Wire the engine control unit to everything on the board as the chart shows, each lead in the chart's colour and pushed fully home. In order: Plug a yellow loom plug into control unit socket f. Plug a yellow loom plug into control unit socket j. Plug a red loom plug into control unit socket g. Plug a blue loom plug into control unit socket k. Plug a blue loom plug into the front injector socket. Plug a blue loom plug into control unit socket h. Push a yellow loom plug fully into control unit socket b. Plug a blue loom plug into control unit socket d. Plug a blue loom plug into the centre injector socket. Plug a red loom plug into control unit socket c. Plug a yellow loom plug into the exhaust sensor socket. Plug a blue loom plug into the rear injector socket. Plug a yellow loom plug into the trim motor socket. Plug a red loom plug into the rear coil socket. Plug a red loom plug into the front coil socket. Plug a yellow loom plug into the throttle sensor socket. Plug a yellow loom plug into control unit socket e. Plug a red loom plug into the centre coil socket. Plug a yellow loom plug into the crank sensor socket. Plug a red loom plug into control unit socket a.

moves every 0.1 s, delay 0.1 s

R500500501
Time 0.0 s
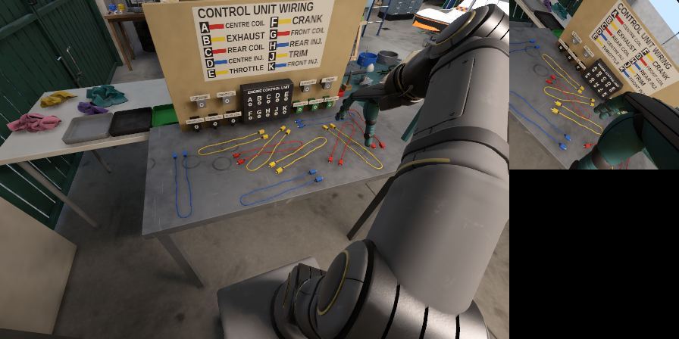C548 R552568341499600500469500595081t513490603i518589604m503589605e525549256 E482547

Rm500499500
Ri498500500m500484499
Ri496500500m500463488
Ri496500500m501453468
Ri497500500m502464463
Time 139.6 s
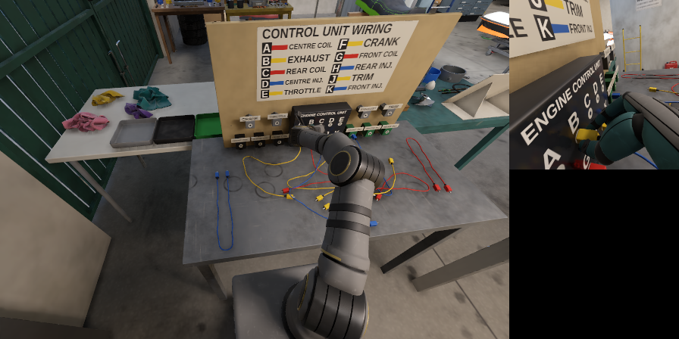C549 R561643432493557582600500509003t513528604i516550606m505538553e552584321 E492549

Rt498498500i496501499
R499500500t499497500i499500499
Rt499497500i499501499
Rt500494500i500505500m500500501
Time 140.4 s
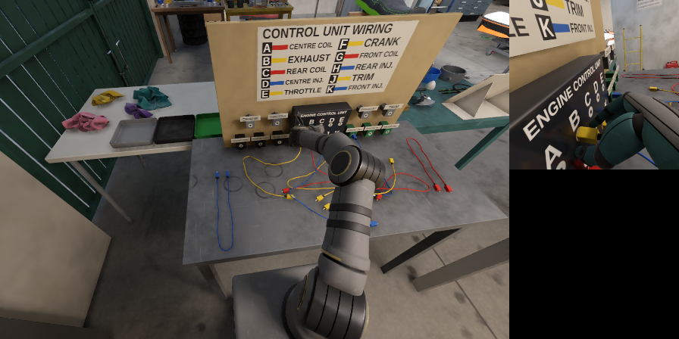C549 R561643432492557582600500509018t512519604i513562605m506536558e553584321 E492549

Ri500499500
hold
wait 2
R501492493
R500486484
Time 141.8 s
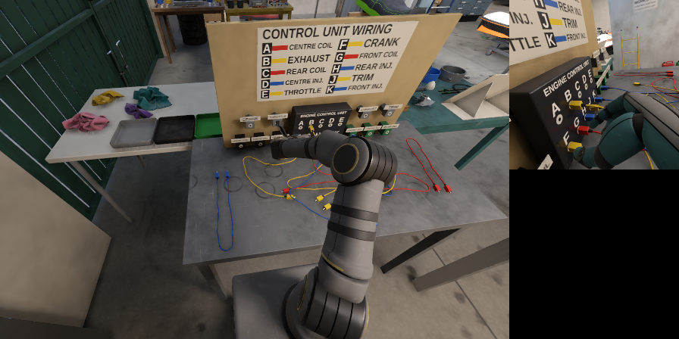C549 R538641412492556582600500509019t512518604i513562605m506536562e546571314 E492549

R447515474
R447515475
R448516474e478511510
R447516474e477514511
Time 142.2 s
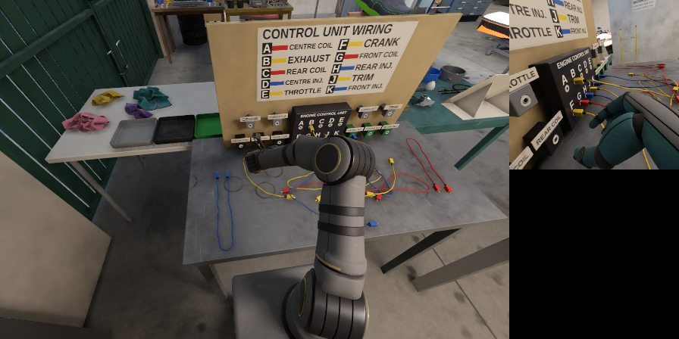C549 R521646403492556582600500509019t512518604i513562605m506536562e540572316 E492549

R448516475
R448515476
R448514477
R448515476
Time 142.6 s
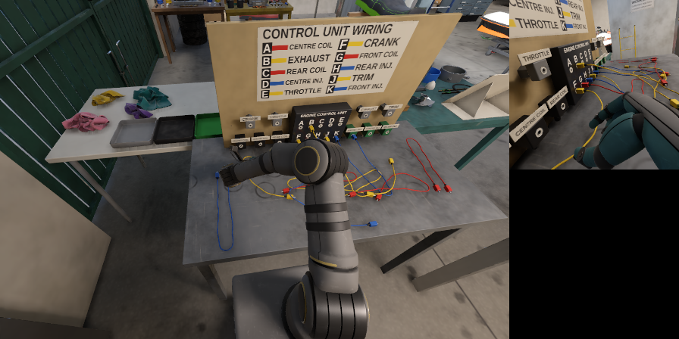C549 R501651394492556582600500509019t512518604i513562605m506536562e530577320 E492549

R449516476
R450517476
R454520480
R460523485
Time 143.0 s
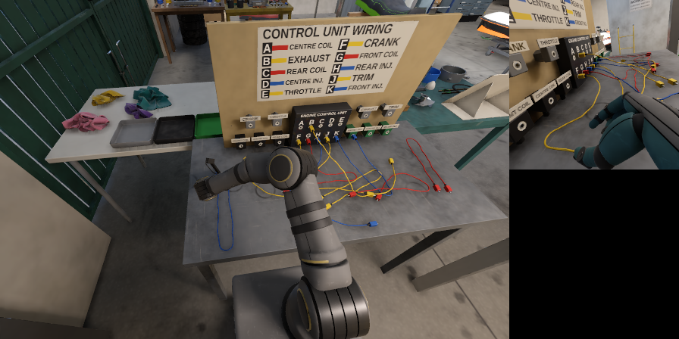C549 R482657385493557582600500509019t512518604i513562605m506536562e518585322 E492549

R474523493
R488520500
R497513502
hold
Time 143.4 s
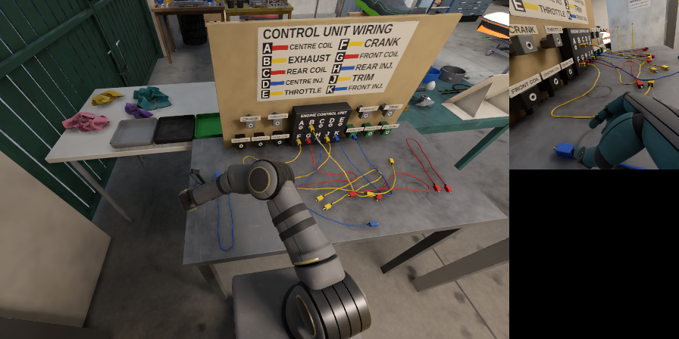C549 R471665381493556582600500509019t512518604i513562605m506536562e508594322 E492549

hold
hold
R501503508500498500500
R500507517500496500500
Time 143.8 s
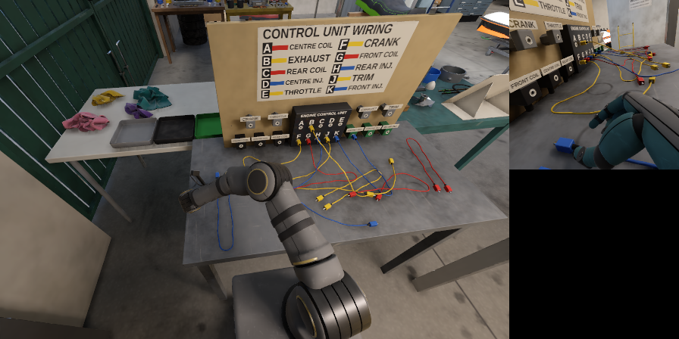C549 R470667382492556582600500510019t512518604i513562605m506536562e508595322 E492549

R500513524500495500500
R500515524500494501500t500502500i500497500
R500515520
R500512514t501508499i501492499m500500499
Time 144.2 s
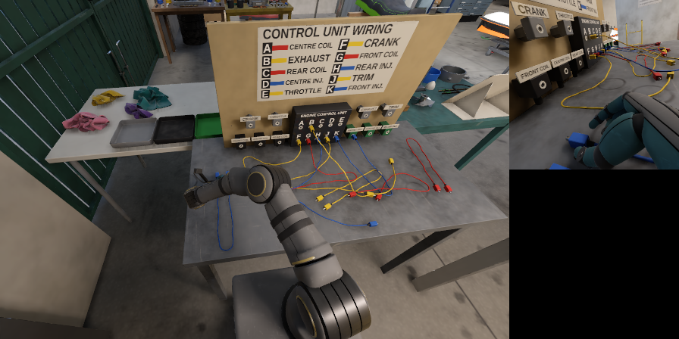C549 R470673391487556581599500516017t512519604i513560605m506536562e507600323 E492549

R500508507500499500500t501500500i500499500m500500501
R500503502t501506499i501494499m500500499
Rt499498501i499502501m500500501
Rt499501500i500498500
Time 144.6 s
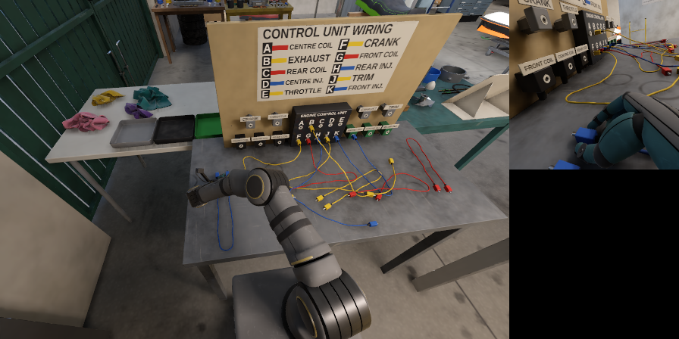C549 R470675392486556581599500517010t514523604i514555605m506536562e507602323 E492549

Rt499505499i500494499m500500499
Rt500510498i501490497m500500497
Ri501491497
Rt499505499i500495499m500500497
Rt499504499i500497499m500500497
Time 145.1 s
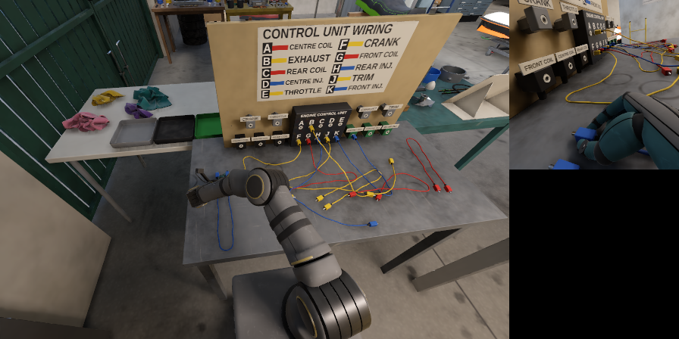C549 R470675392486556581599500517004t514527604i514550604m506536559e507602323 E492549

hold
Ri501496499m500500497
hold
hold
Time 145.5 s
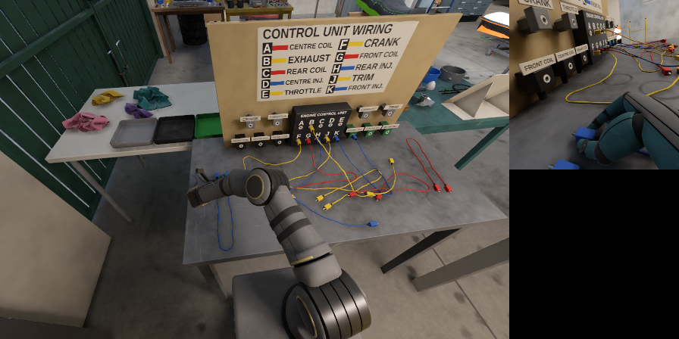C549 R470675392486556581599500517005t514527604i514551604m506537556e507602323 E492549

Rm500501498
hold
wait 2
R501490501t500508498i501492498e505495501
R501479501t500509497i501491497m500500499e507488501
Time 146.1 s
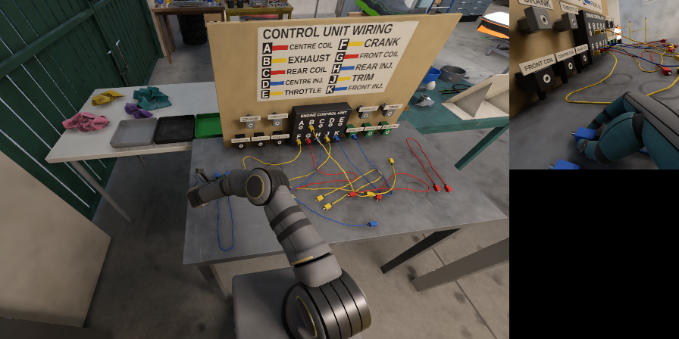C549 R470675392486556581599500517005t514527604i514551604m506538554e507602323 E492549

R501463501t500510497i501491497
R501452500i501490497
R501445499
R501442499t501509498
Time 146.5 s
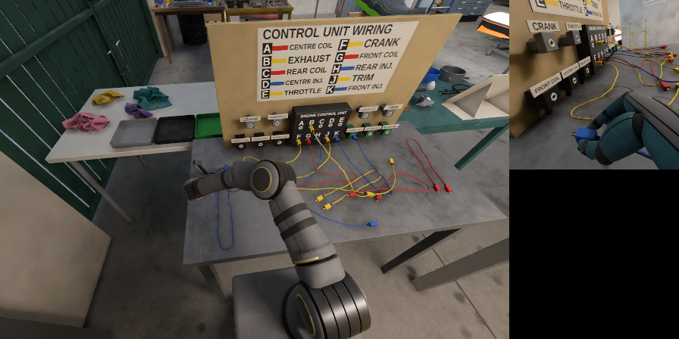C549 R470661392486556581599500517004t513527603i513550605m506538553e510595323 E492549

R501442498
R502441498
R501441497
R501441497
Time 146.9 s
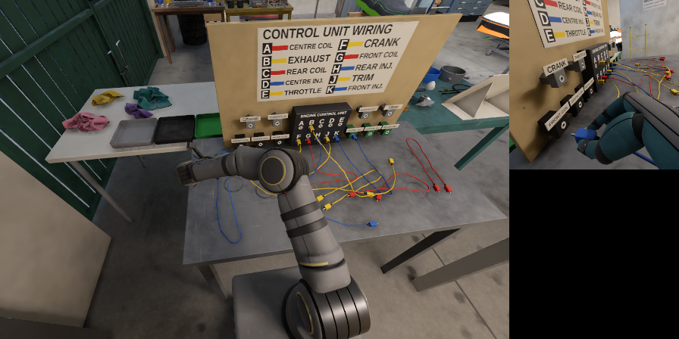C549 R470640392486556581599500517004t513527604i513550605m506538553e514582319 E492549

R501446497e510478488
R501452496
R502465494
R501477493
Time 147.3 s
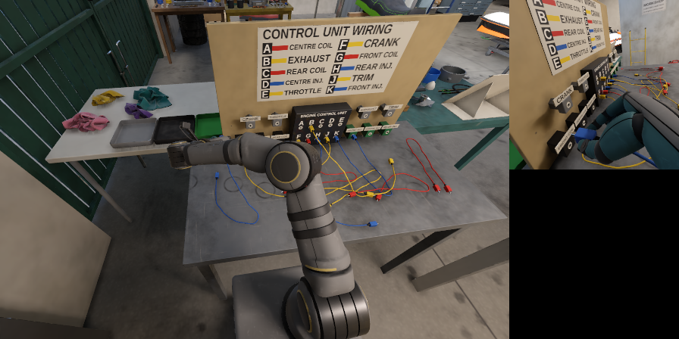C549 R470619390486557581599501517004t513527604i513550605m506538553e518572314 E492549

R502489495
R501496498
Rt502510497
hold
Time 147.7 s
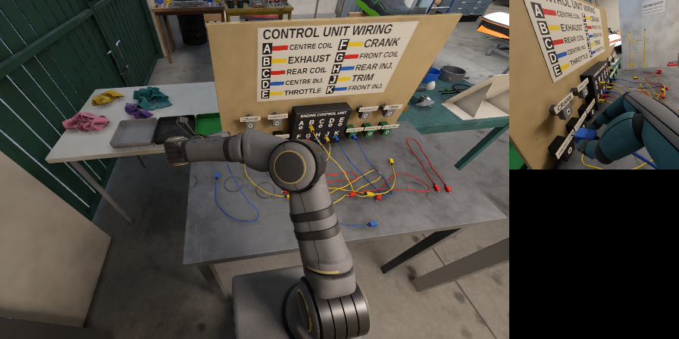C549 R470617388486557581599500517004t513527604i513550605m506538553e519570312 E492549

hold
hold
B507495500
B519486500
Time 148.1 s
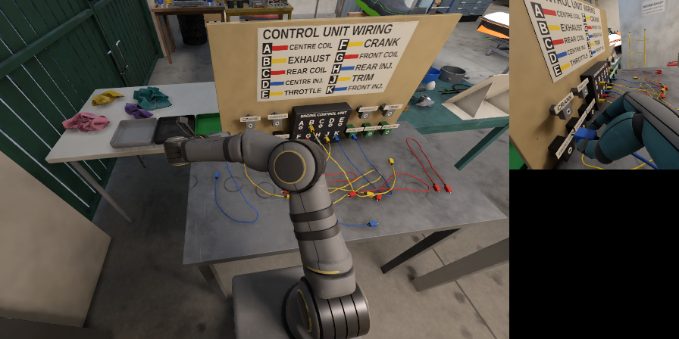C549 R470616389486556582599500517004t513527604i513550605m506538553e519570314 E492549

B530478500
B536474500
B534476500
B524482500
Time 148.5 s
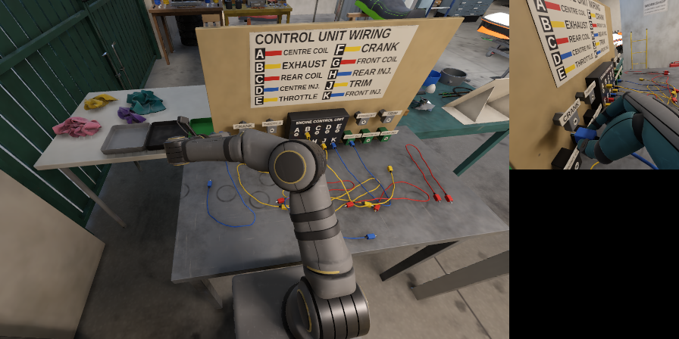C549 R470617388486556581599500517004t514527604i513550605m506538553e518570310 E492549

hold
hold
R499498496
hold
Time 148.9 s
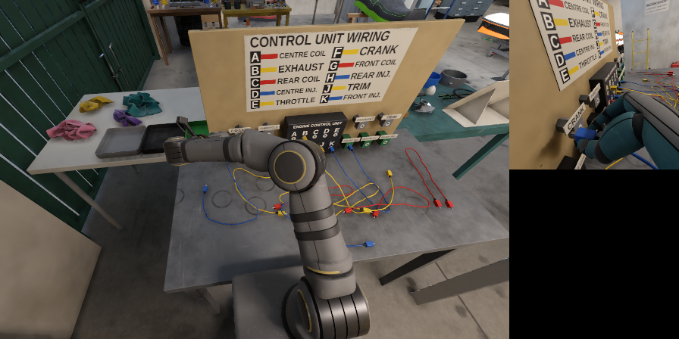C549 R470616388486556581599500517004t514527604i513550605m506538553e519570313 E492549

hold
hold
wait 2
R503500501
R512500502
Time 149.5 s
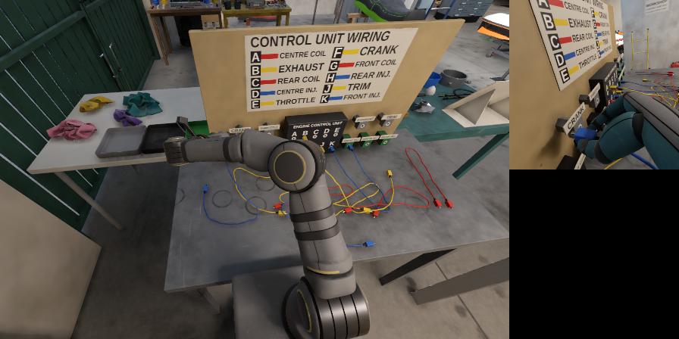C549 R470617388486556581599500517004t514527604i513550605m506538553e519570312 E492549

R524499503
R540499505
R553500507
R561500508t501511496i502489496
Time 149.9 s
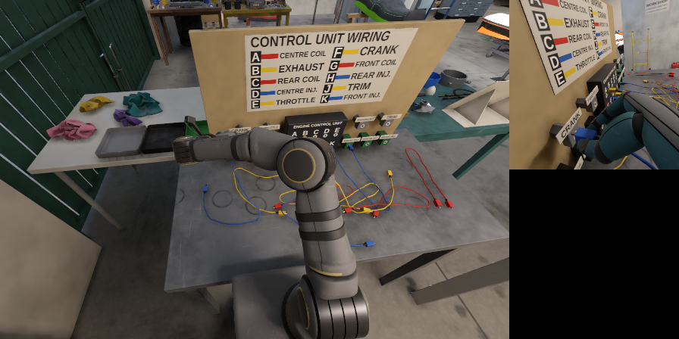C549 R477617389486556581599500517004t514527604i513550605m506538553e524567311 E492549

R563500508499501500500t501514495i502487495
R563499508t502516494i503484494
R563499508t502519493i504482492e526485478
R563499508500501500500t501511497i502489496
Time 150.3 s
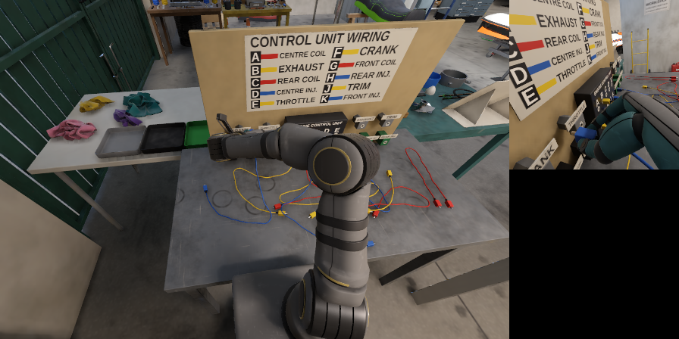C549 R500617392486557581599501516003t514528604i513550605m506538553e535559303 E492549

R563500507t501509497i498490496
R563500507t504508497i493491496
R562500507t505509497i498490496
R562501507i500491497
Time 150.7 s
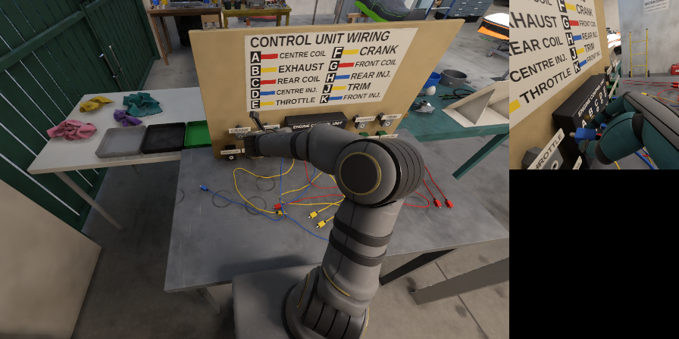C549 R525617396487556581599501516004t513527604i514550605m506538553e543554293 E492549

R562503507500501500500
R561507507
R559513507e519505501
R557522507e524509507
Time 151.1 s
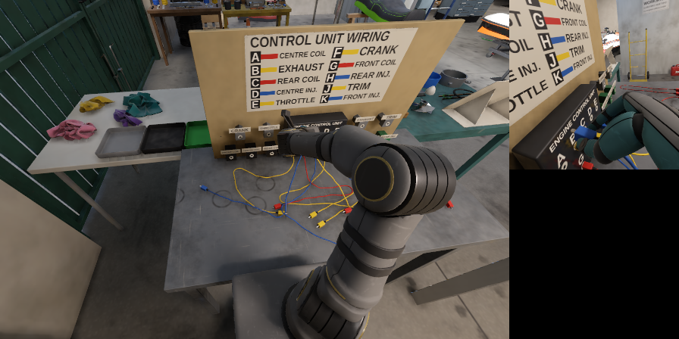C549 R545618398487556582599501515004t515527604i513550605m506538553e546553290 E492549

R554529507e527514512
R549535508t499510497e528519516
R544538511500501500500t499512496i502488496e529524519
R536539517t500515495i503486494e528529524
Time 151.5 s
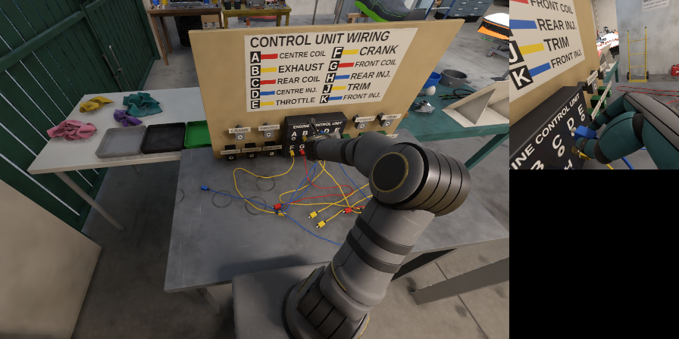C549 R567629401487557581599501515004t515527604i513550605m506538553e558560296 E492549

R526536524t501517494i503483493
R513527525t501520492i503481491
R504518522t501522491i503479490
R499508513t501523490i503478489
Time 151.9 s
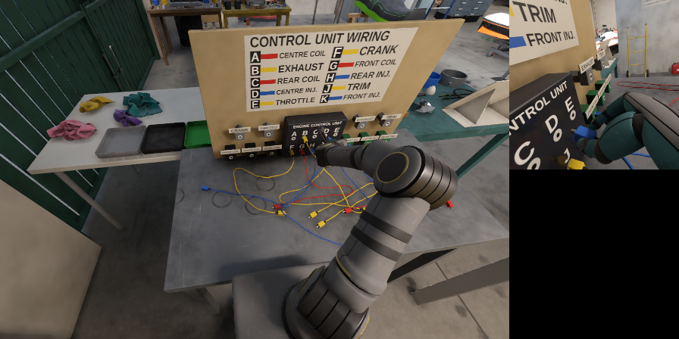C549 R576641408488557581599501514003t515528604i514550605m506538553e564568303 E492549

R499503506t502520492i500480491
Rt503512496i500488495
Rt503509498i499491497
Rt503509497
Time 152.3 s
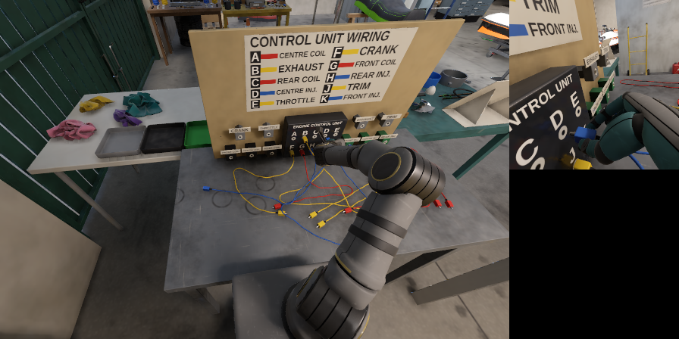C549 R576643411488557582599501514003t513528604i515550605m506538553e564571306 E492549

hold
hold
R500498503494500499500t500508497i501492497
R499497505489501498500t500507498i501493497
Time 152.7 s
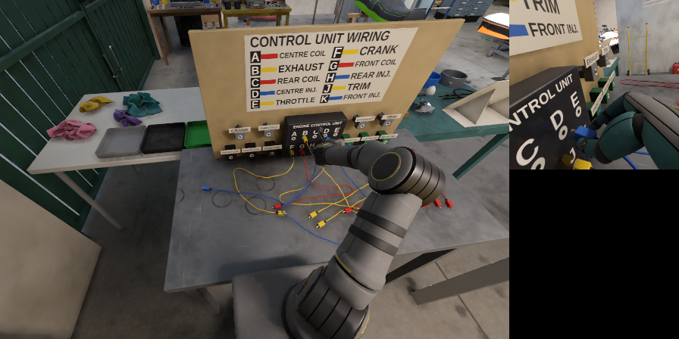C549 R576643411488557581599501514004t515528604i513550605m506538553e564571306 E492549

R498496507485501498500i501493498
R498497507486501498500t500506498i501494498
R498498508490501499500
R499500507i501494498
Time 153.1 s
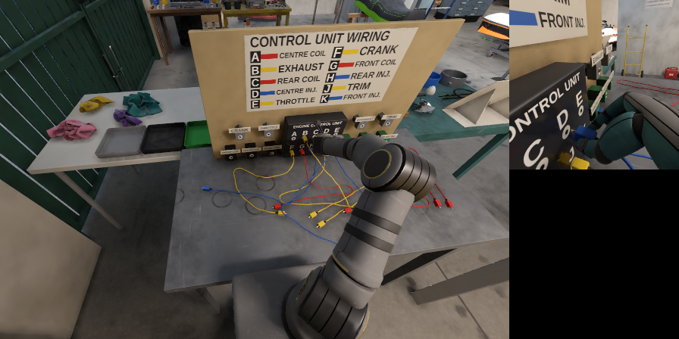C549 R575642413490569572599500513004t515527604i513551605m506538553e561571308 E492549

R499500507t500505499
R500500505i501495499
R500499504t501506498i501494498
Rt502508498i501493498
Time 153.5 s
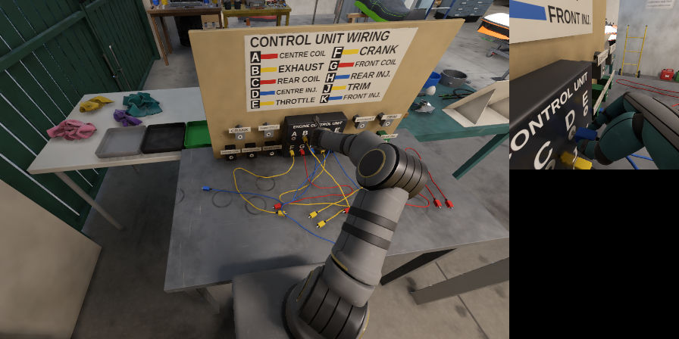C549 R575642415491572569599501512005t513527604i513550605m506538553e560572310 E492549

Rt502510497i501491497
Rt503511497i502490497
Rt503513496i502488496
Rt503514496i502487495
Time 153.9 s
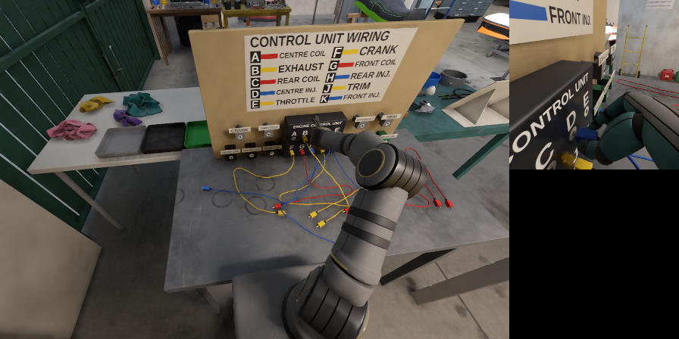C549 R575642416491572569599500512004t513527604i513550605m506538553e560573310 E492549

R499500503t503519493i503481492
R498501504t504521492i504480491
R497501507t504521491i503479490
R495501508i501478489
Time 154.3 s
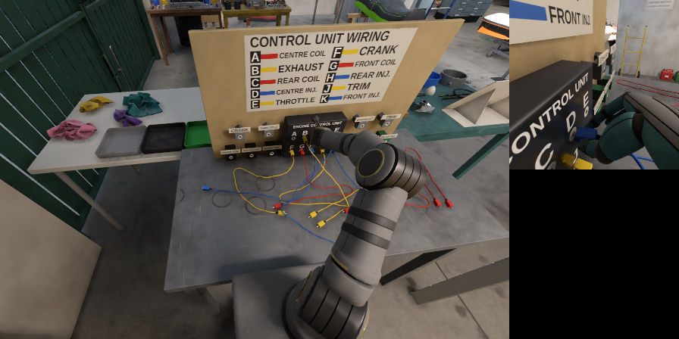C549 R575643416491572569599500512003t512529604i515550605m506538553e560573311 E492549

R496501509
R496501509500499500500
R497501509t506520492i504479491
R498500508
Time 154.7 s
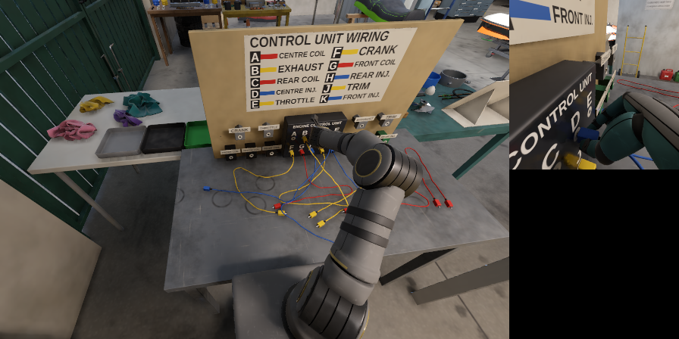C549 R574643418492572569599500512002t511529603i513550605m506538553e560574312 E492549

R498500507
hold
hold
R499501502t507521492i504478490
R499501498t506516494i503483493
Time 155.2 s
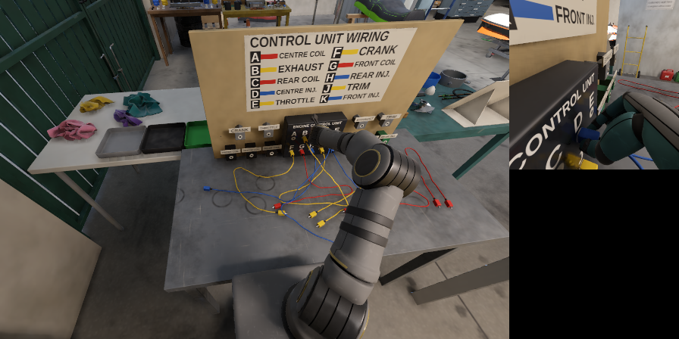C549 R574642419492572569599500512003t511529603i513550605m506538553e560575313 E492549

R499501497t502505498i501494498
Rt499500500i500501500
Rt498499500i500501500
R500500500t498498500i500501500
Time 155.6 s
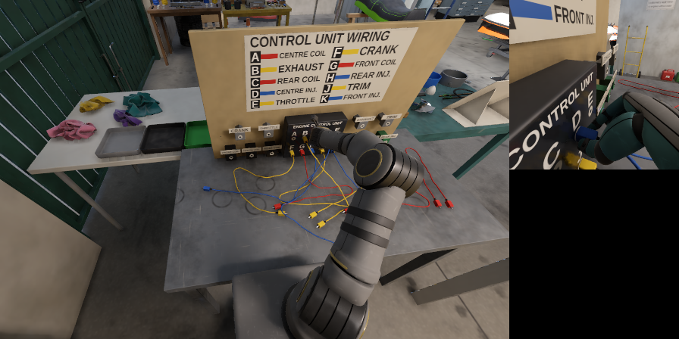C549 R574643417491572569599500512004t513528603i513552605m506538553e560573311 E492549

Rt499498500i500501500
Rt499494500i500505500m500500501
Rt501492501i500509500m500500502
Ri500507500m500498506
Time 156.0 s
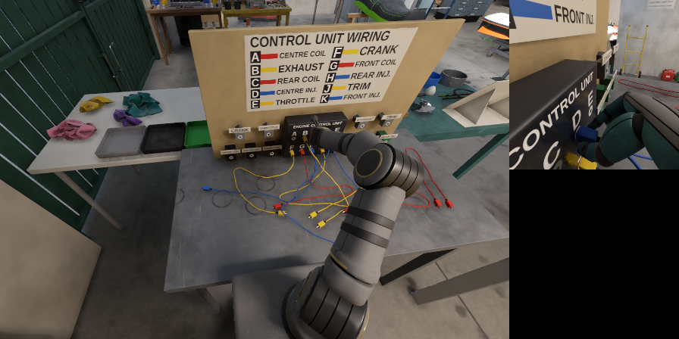C549 R574643417491572569599500513010t511524604i513556605m506538553e560573311 E492549

Rm500498506
Rt501498500m500499506
Rm499501504
Rt500499500
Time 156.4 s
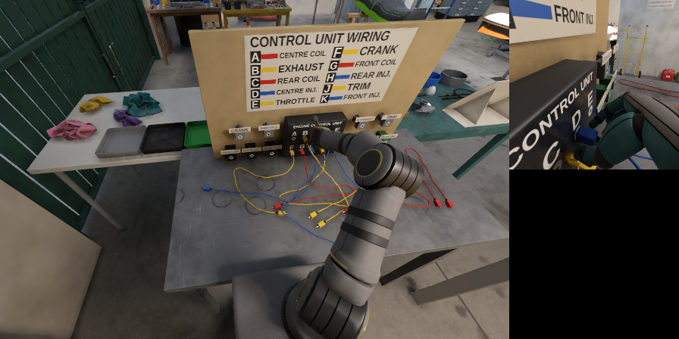C549 R574643417491572569599500513018t513519604i513561605m506536561e560573311 E492549

hold
Rm500500501
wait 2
R501492492501500500500
R499485483502499500500
R489479473502495500500
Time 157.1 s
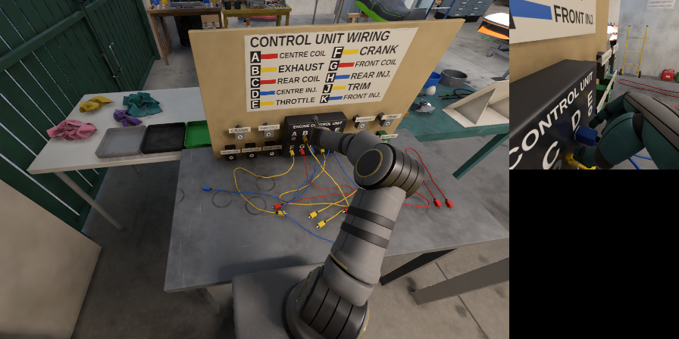C549 R574642416491572569599500513019t513518605i513561605m505536562e560573310 E492549

R474481468502490501500
R459490470502486501500e492474472
R449500475502483501500
R444508480502481501500
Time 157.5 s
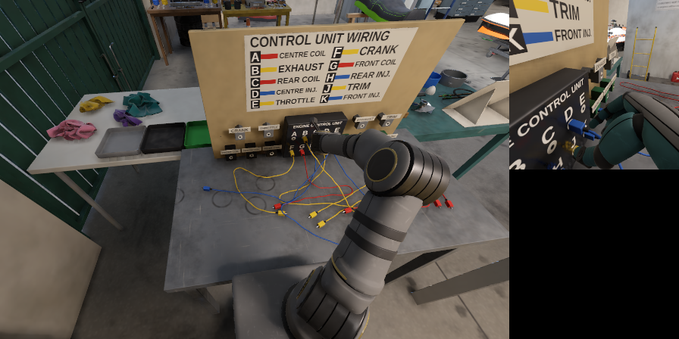C549 R566636406484569570597500523019t513518605i513561605m505536562e557562300 E492549

R442511483502480501500
R442513485502480501500
R442514487502480501500e504503502
R442515488501480502500e507507507
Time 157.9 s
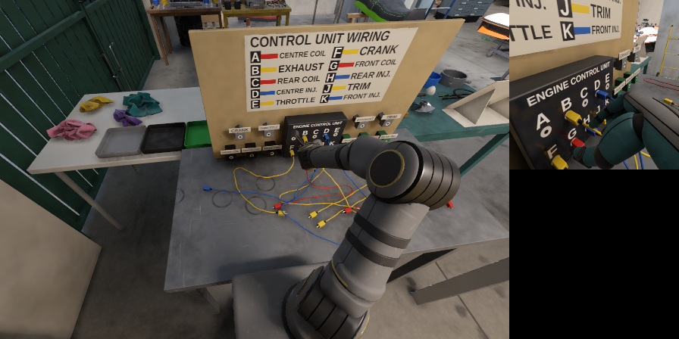C549 R542640398465567565588500548019t513518605i513561605m505536562e556560297 E492549

R442515488501480502500
R443515487502481502500
R443515486502481502500
R444515485502481502500
